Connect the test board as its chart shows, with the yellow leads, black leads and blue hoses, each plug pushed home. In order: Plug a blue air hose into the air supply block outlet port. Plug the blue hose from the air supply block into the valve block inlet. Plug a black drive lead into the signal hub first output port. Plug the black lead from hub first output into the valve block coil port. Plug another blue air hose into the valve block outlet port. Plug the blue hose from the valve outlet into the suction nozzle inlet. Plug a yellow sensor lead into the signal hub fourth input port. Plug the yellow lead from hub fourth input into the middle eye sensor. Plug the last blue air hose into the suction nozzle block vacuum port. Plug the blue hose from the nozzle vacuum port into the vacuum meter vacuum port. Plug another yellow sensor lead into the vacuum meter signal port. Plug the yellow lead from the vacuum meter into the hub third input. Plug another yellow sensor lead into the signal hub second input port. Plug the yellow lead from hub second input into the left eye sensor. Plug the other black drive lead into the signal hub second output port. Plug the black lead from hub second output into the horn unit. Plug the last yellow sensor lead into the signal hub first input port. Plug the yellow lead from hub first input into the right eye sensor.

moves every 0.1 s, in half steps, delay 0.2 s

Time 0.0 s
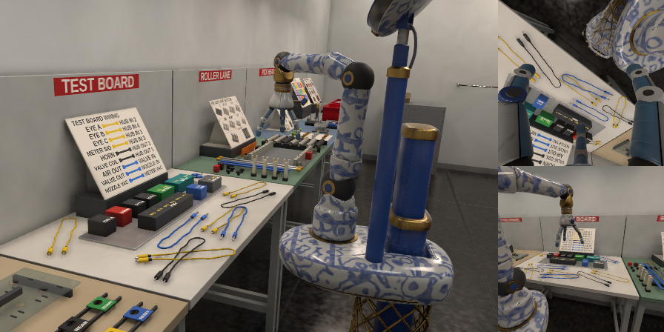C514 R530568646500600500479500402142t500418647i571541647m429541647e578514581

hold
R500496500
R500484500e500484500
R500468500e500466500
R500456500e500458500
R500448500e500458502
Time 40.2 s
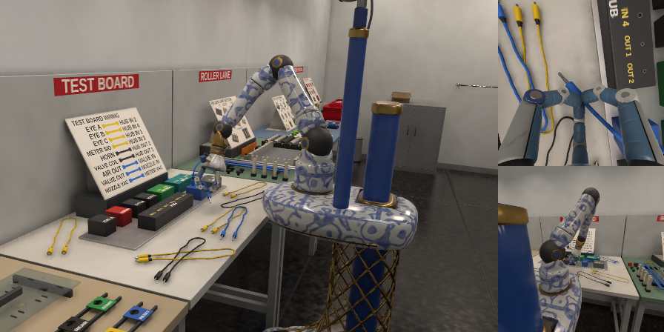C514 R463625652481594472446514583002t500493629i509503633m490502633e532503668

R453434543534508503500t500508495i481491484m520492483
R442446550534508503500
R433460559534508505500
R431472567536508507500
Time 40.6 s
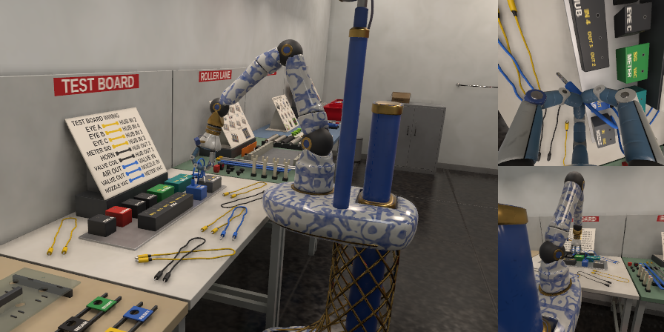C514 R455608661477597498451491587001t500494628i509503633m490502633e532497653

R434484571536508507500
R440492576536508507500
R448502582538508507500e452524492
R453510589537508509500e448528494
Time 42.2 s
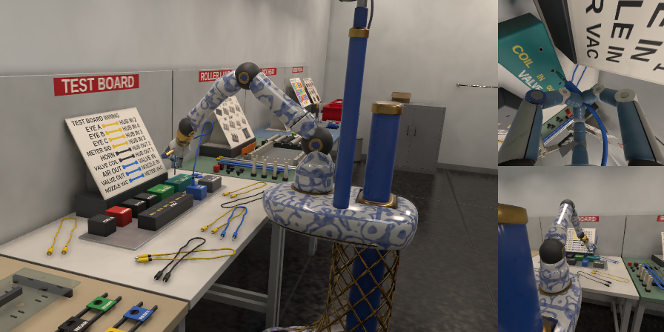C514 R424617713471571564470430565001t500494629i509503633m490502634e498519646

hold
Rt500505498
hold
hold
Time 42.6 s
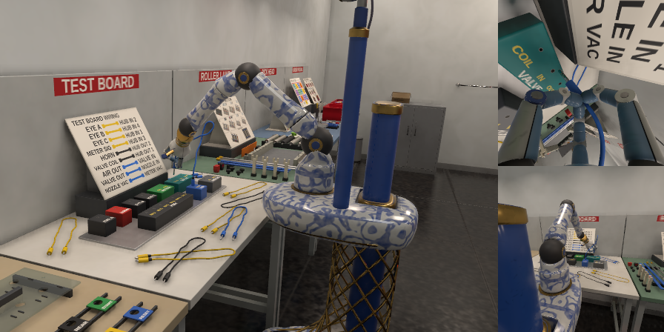C514 R423617713471571564470430565001t500494629i509503633m490502634e498519646

hold
R510508495
R519516491
R514514497
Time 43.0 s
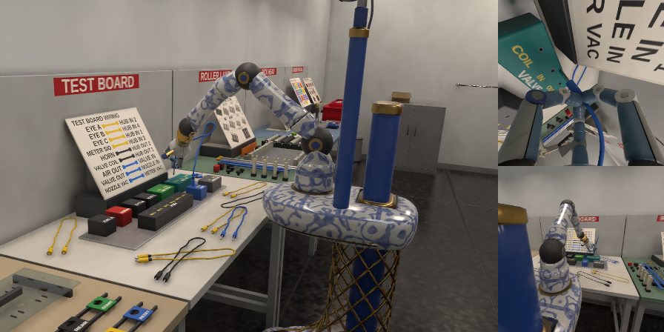C514 R424617713471571564470430565001t500494629i509503633m490502634e498519645

R506510504
R501508508
R501506508
R502508506
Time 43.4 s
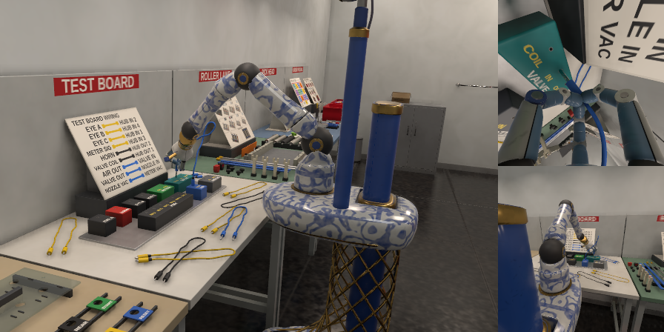C514 R426620713471571564470430565001t500494629i509503633m490502634e497519644

R500510504t500506497i484492488m517494487
R496510498492500497500t500507496i483491486m519493485
R495504490486500493500t500505497i485493488m517494487
R495506488483500491500t500506496i483491486m518492485
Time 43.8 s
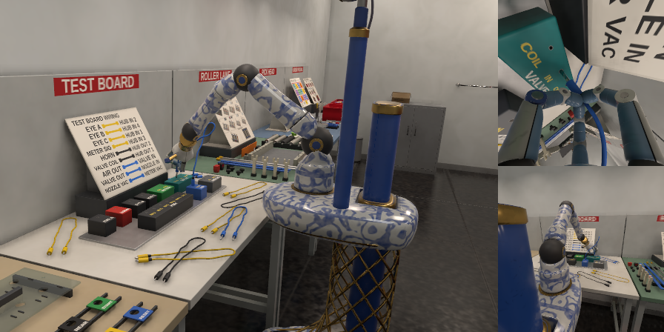C514 R426622714471572563470430565001t500494629i509504634m490503634e497520646

R495506486483500493500t500508495i482490484m520491483
R499504490488498495500t500509494i480490482m521490481
R498504498
R500502500498500500500i480490482
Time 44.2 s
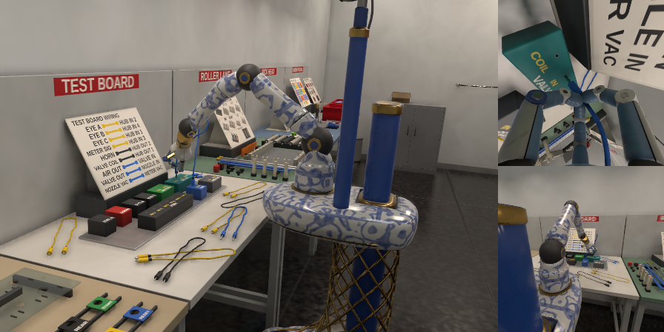C514 R425623710475580555467440573001t500494630i509504634m490503634e499520654

hold
hold
hold
hold
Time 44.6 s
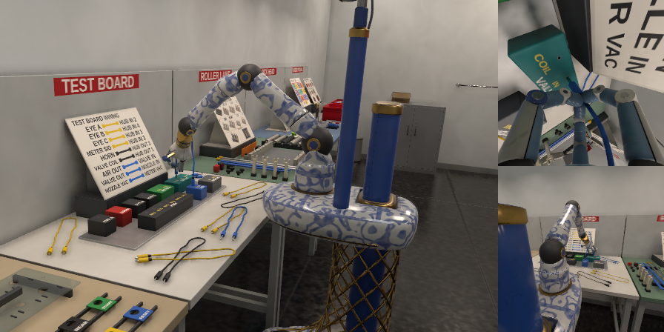C514 R425623710475581554466441573001t500494630i509504634m490503634e500520654

hold
hold
hold
hold
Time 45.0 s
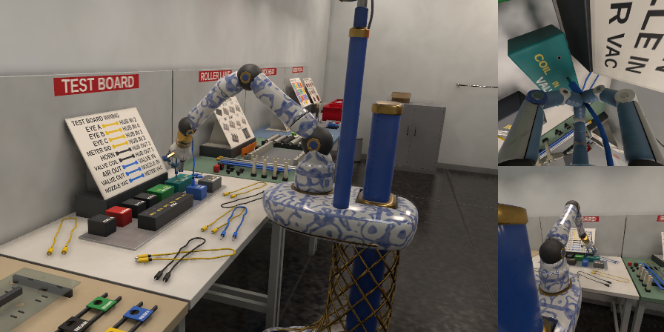C514 R425623710475581554466441573001t500494630i509504634m490503634e500520654

hold
R500508500492500495500
R500512500485500493500
R498516500484500495500
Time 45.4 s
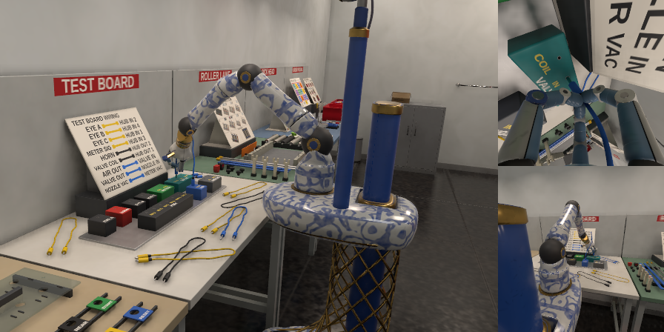C514 R425623710477582552465443574001t500495630i509504634m490503634e500520656

R498516498490500497500
R500520498
R500524500
R500524500498498498500
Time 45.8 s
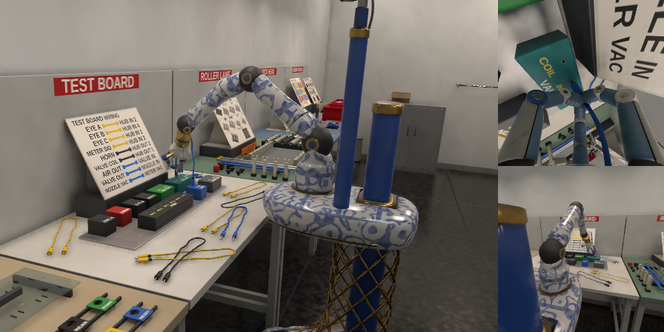C514 R425626710479586546464449578001t500495630i509504634m490504634e500522660

R502522500
R502524500
R502528500
R502528500
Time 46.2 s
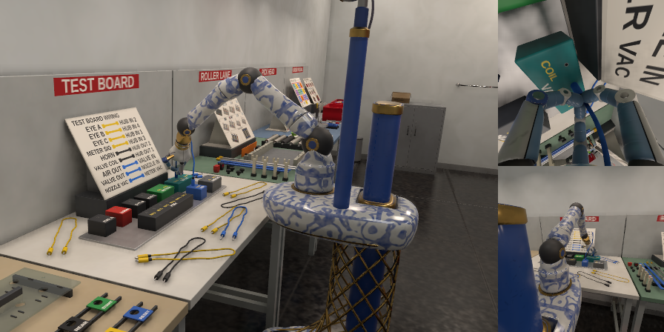C514 R425628710478586546464449578001t500496629i509505634m490504634e500523660

hold
hold
R500516502
R500508502t500506496i480488483m521488482
R500506502t500503498i484490488m517491487
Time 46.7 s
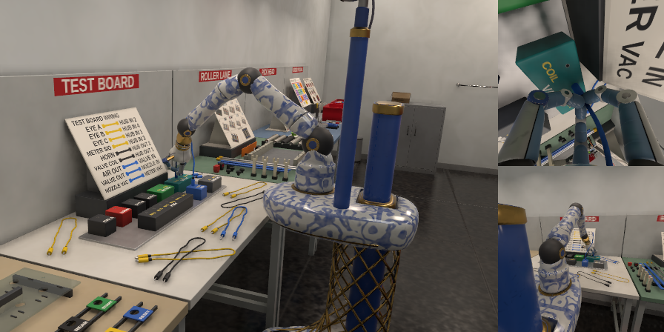C514 R425628710478586546463449578001t500497628i509506633m490505634e499524660

R500506500t500497502i493496495m508496494
R500506500t500487504i505503499m496503498
Rt500484504i508504499m493505498
Rt500488503i509505500m492506499
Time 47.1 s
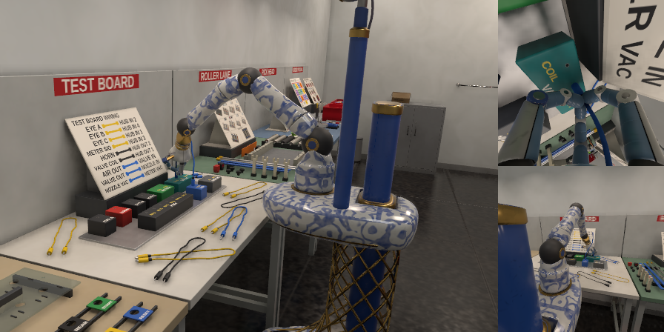C514 R425628710479586546463450578002t500495629i509505633m490505634e500524660

hold
Ri502501500m498501500
R500498500t500498500i501501500m499501500
R500490500t500495500i503502500m497502500
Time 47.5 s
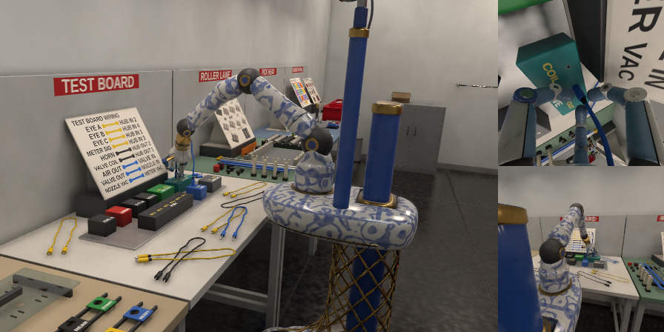C514 R425629710479587545463450578023t500481633i517510632m483510632e499524660

R502480498
R505464492
R507450486i502501500m498501500e524470496
R509440481t500494500i506503500m494503500e529464492
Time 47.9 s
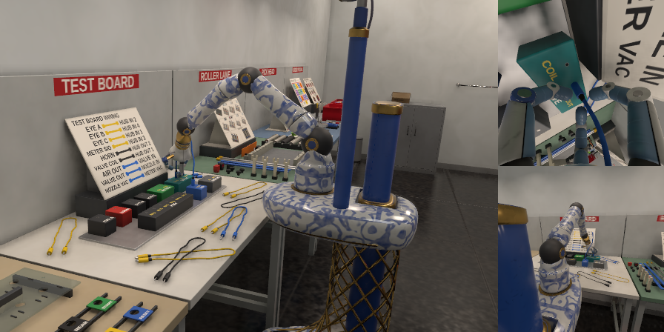C514 R426626709479587545463450578031t500476633i520511632m480512632e501521660

R512434477t500498500i502501500m498501500e531462486
R512430473t500494500i506503500m494503500e533462484
R512432471500500498500t500499500i501501500m499501500e531464484
R513442463501494492500t500494502i506504503m494503503
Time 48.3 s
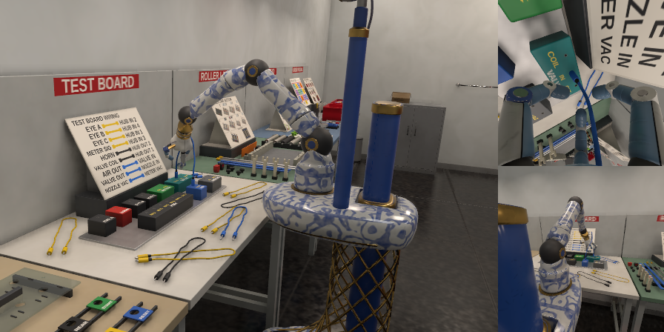C514 R428612705479586546463450578039t500473633i524513633m476514632e509512657

R512454451501488486500t500498501i501501500m499501500
R511468437503482482500t500495503i505503504m495503504
R512480427504478476500t500496503
R512488423502476474500t500493507i507504508m493504508
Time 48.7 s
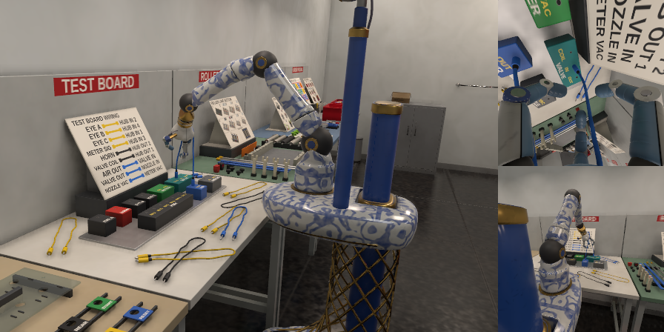C514 R430601695481587546455451575047t500468634i527516634m473516634e513506652

R510492423502474474500t500497504i502501502m497501503
R512492423504474474500t500497503i502501503m496502504
R518492425502474474500t500502497i499499498m499500500
R531494440502474474500m499500499
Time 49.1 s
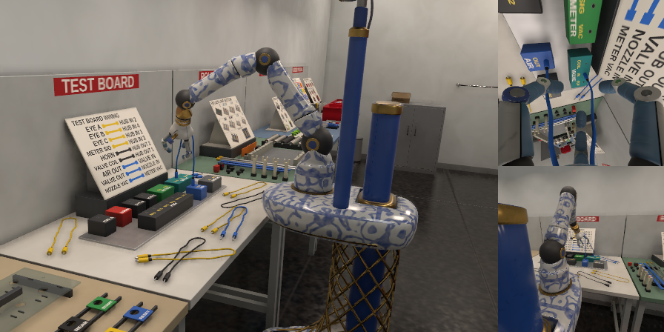C514 R433599678488589545433459562059t500462640i533519640m468519640e513505646

R541498457502474474500t500503496i498499497m502499497
R556502472500476474500t500503498i498499500m503499500
R565504483500474476500t500506498i492496499m508495499
R571504489500474476500t500501499i498499497m503498496
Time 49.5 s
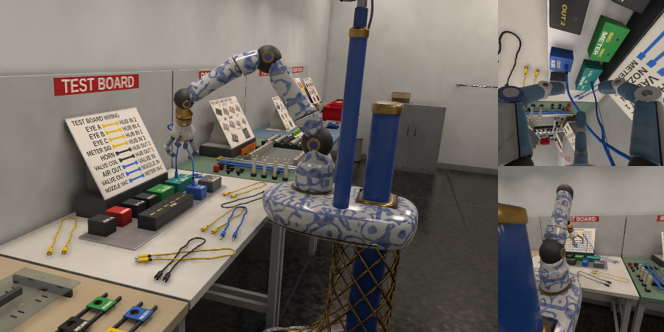C514 R440598667494589545417471548057t500465637i532518638m467519639e515503644

R571506489498476476500t500501501i497498498m503498498
R571504489496474474500t500504500i493496495m508496495
R571502491498474474500t500499499i499500497m500500496
R570504497498474476500t500501498i501501499m499501499
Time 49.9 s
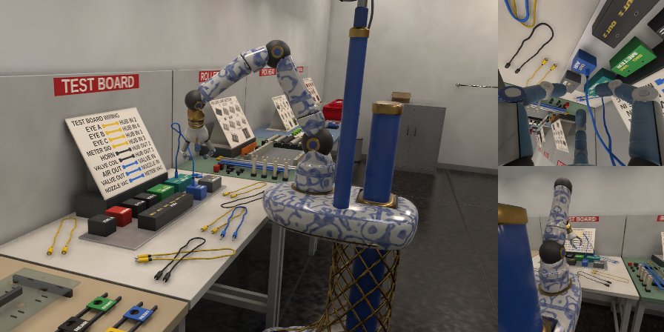C514 R457599663502590544404489527048t500468636i527516636m472516636e524497642

R570508505496474476500t500500497i502501499m498501498
R566512523494476475500t500502498
R563516539494476475500t500501499m502499499
R560516553494474475500t500499500i497498499m503498499e519496519
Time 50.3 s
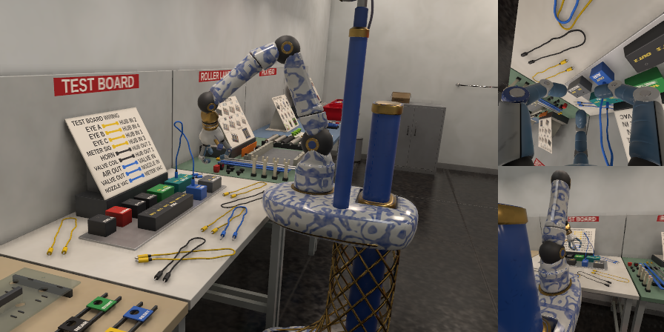C514 R473600664510590543401508506044t500469633i526515633m474515633e532494640

R562516561494474475500t500504498i493496497m507496497
R563518565494474475500t500502500i499499500m501500500
R563518563494474475500m499500501
R562518561494474477500t500501501i502501502m498501502
